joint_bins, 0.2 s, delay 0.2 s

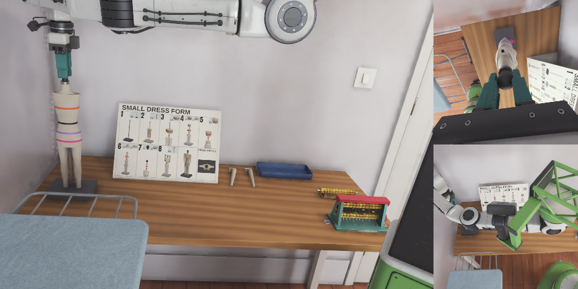R joints -38 86 84 44 -83 -92 136, 969 144 431, 0 0 -100, 63 -78 0, 26. Torso joints 571. Base. Camera -2 776 683, 48 -79 -38, -82 -56 10

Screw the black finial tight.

129 128 128 126 127 127 138 103 128 128 128 128
